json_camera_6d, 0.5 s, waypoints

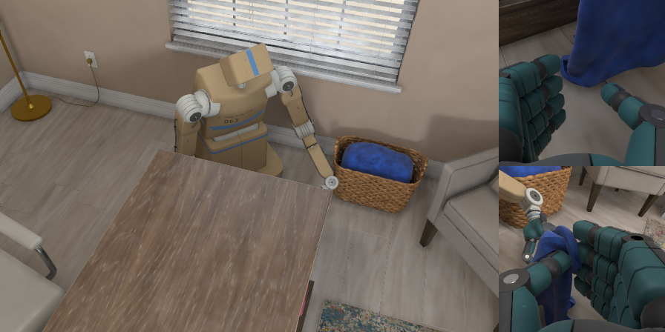R 106 169 2255, 94 15 31, 19 54 -82, 1, tips 0 -28 178, 43 -1 182, 14 -1 182, -14 -1 182, -43 -1 182. L 259 288 2515, -66 75 -5, -66 -55 51, 51, tips 0 40 180, 43 -37 184, 14 -37 184, -14 -37 184, -43 -37 184. Camera 2145, 0 -68 -73
{"right": {"position": [0.106, 0.169, 2.255], "rotation": [0.291, -0.828, -0.480, 0.189, 0.541, -0.819], "gripper": 0.001, "thumb": [0.000, -0.028, 0.178], "index": [0.043, -0.001, 0.182], "middle": [0.014, -0.001, 0.182], "ring": [-0.014, -0.001, 0.182], "little": [-0.043, -0.001, 0.182]}, "left": {"position": [0.259, 0.288, 2.515], "rotation": [-0.357, -0.368, -0.859, -0.659, -0.552, 0.510], "gripper": 0.051, "thumb": [0.000, 0.040, 0.180], "index": [0.043, -0.037, 0.184], "middle": [0.014, -0.037, 0.184], "ring": [-0.014, -0.037, 0.184], "little": [-0.043, -0.037, 0.184]}}

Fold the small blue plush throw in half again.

{"right": {"position": [0.130, 0.155, 2.235], "rotation": [0.221, -0.852, -0.475, 0.199, 0.516, -0.833], "gripper": 0.000, "thumb": [0.000, -0.011, 0.172], "index": [0.043, -0.007, 0.179], "middle": [0.014, -0.006, 0.179], "ring": [-0.014, -0.007, 0.179], "little": [-0.043, -0.007, 0.179]}, "left": {"position": [0.260, 0.288, 2.515], "rotation": [-0.359, -0.368, -0.858, -0.657, -0.553, 0.512], "gripper": 0.051, "thumb": [0.000, 0.040, 0.180], "index": [0.043, -0.036, 0.184], "middle": [0.014, -0.036, 0.184], "ring": [-0.014, -0.036, 0.184], "little": [-0.043, -0.038, 0.184]}}
